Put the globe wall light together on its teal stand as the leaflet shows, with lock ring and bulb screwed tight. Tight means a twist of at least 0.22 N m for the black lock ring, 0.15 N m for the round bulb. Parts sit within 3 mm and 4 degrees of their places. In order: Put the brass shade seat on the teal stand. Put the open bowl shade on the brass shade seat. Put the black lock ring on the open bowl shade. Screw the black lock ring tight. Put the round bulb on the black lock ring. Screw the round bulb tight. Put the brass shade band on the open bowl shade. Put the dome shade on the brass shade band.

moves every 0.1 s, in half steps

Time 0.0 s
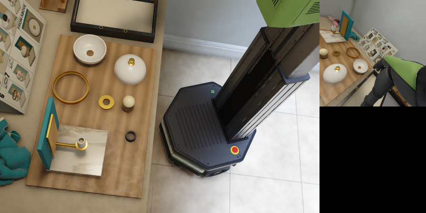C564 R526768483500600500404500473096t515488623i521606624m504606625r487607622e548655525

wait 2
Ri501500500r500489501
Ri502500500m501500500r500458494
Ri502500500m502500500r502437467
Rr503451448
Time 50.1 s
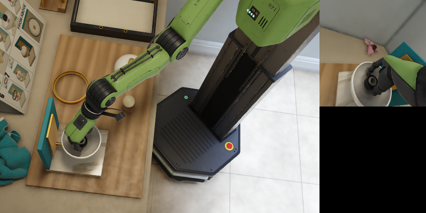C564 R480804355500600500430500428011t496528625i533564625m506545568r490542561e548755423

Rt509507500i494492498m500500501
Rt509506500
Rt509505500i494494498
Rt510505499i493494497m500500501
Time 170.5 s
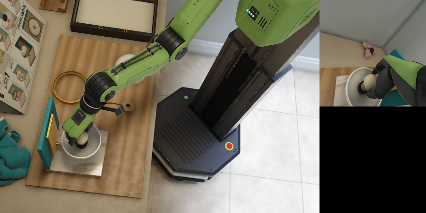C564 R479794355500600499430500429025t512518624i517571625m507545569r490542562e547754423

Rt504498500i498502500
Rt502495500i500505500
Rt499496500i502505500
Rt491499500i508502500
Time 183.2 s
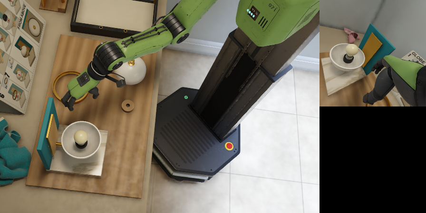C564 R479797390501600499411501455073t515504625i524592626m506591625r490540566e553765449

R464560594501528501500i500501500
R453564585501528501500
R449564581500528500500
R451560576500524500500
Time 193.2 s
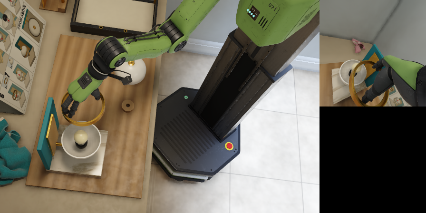C564 R482776374500600500421500439088t517502627i524605624m506604625r490540566e548760435

R492514400500476500500
R487534407500480500500
R491546429500486500500
R495548453499490501500
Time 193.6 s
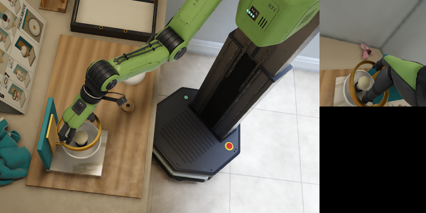C564 R480783357501600500430501429088t517502627i524605625m506604625r490540566e546753423

R498548479
R501546493t503456479
R501542499
R500532500
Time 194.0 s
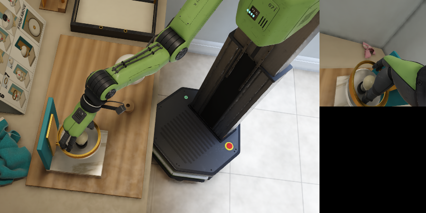C564 R480792355500600500430500428088t516501627i524605625m506604625r490540566e547754422

R500518500
hold
Ri500515493
hold
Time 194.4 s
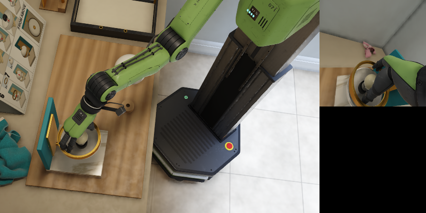C564 R480793355500600500430500428088t516501627i524605625m506604625r490540566e547754423

hold
hold
R501500501501498501500
R503502503501494504500t504457479
R503502503503492506500
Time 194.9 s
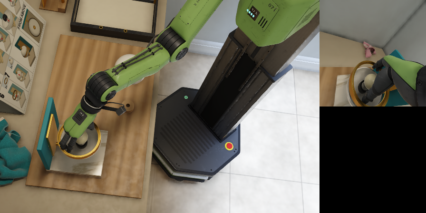C564 R480794356499600500432500427088t516501627i524605624m506604625r490540566e548754423

R503502503503492506500
R503502503503492506500i501515493
R504504501504492504500
R504502501503494503500
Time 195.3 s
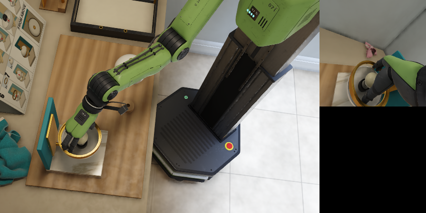C564 R481794356495600502436499423088t517501627i524605624m506604625r490540566e549755423

R501502501501494504500
R501502501501494504500t503457480m499533487
R501502501503494503500t504457480
R503500500503496503500
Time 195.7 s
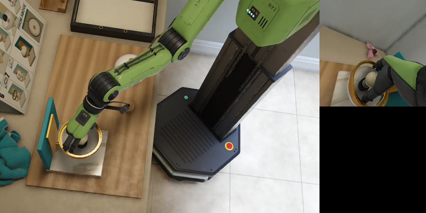C564 R481795357493600504439499421088t517502627i524606624m506605625r490540566e549755424

R503500503503496503500t503457480
R501500501503496503500
R501502501501496501500
Ri501513493
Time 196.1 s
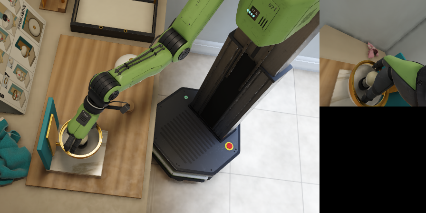C564 R481795357491599505442499419088t517502627i524606624m506605625r490540566e550756424

hold
hold
hold
R500502500
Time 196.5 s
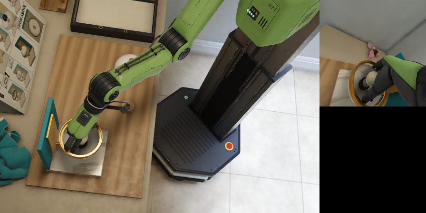C564 R481795357491599505442499419088t517502627i524605624m507604625r490540566e550756424

R500506500499502499500i500514493
R500510500
R500510500499502499500t503457480
R501510501i500513494
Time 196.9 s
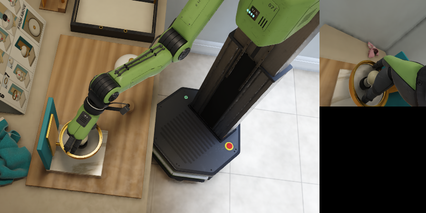C564 R481797357492600504441499420088t517502627i524605624m506604625r490540566e550756424

R501512501i500513494m498533487
R501510501
Rt503457480
hold
hold
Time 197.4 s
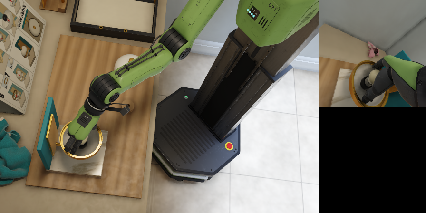C564 R481799357491600504441498420088t516502627i523606624m506605625r490540566e550756424

Rt500487496i500497500m500503499
R500502500t499498497i500490501m500490500
Rt499501498i500487501m500488500
Rt499500499i500489500m500488500
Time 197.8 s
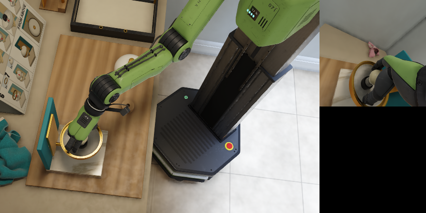C564 R481799357492600504441499420077t515502624i523594626m506595625r490540566e550756424

Rt499503500i500497499m500495500
Ri500496500m500495500
Rt500513500i500494500m500494500r500500498
Rt502527498i500487501m500487499r500500497
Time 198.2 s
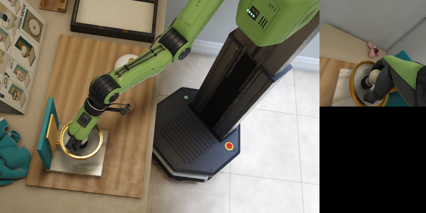C564 R481799357492600504441499420061t515511625i523587625m506587625r490540565e550756424

R499498499t500498500i501500500m501500500r499500500
R499478499497504497500r500500501
R500452500494510494500i500506499
R501428501494514492500m500502500
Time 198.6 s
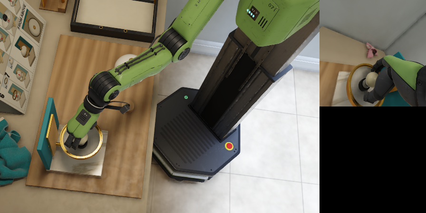C564 R481793357494600502437498422067t515506625i524588625m507588625r490540566e550756424

R503420508494516489500t500502500i500497500m500496500
R516436529496516490500t500511499i500488500m500488500
R532464553497514494500t500511500i500487500m500488500
R545496577499512496500t500511500i500489500m500494500
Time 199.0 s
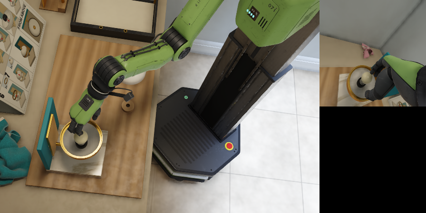C564 R486782364500600499429499429046t515516624i524577625m507577625r490540566e551757426

R548516591500514497500t500503500i500495500m500495500
R541534598503518497500t500503500
R530542601504520499500t500501500i500499500m500499500
R521546599503522500500t501509498i499495499m499496499r500500499
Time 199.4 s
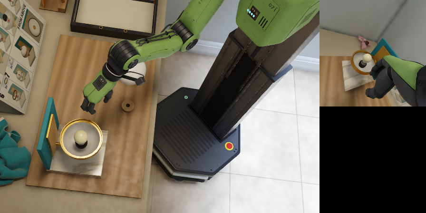C564 R493788384501600500421501439039t515519624i524573625m507574625r490540566e560766441

R518548599503522500500t500502500i500499500m500499500r500500501
R520546600503522500500t500499500i500502500m500500501r500500501
R523540600503522500500m500502501
R528534600501522501500m500501500
